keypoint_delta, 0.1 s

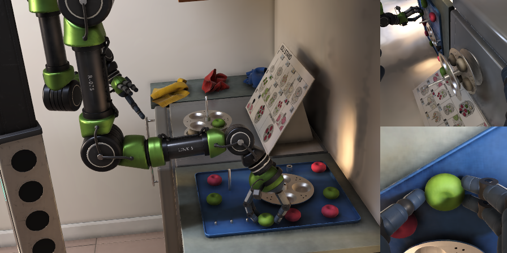R 151 825 1166, 0 100 0, -94 0 34, 39, tips 0 -29 146, 12 27 147, -12 27 147. L -240 718 1756, 57 35 -74, 9 87 48, 126, tips 0 75 145, 12 -74 147, -12 -74 147. Base. Camera 1704, -3 42 91, 100 7 0

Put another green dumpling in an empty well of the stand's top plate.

R500498500485499505515499495t500504498i500498500m500497499 L500500500500500500500500500 B500500500
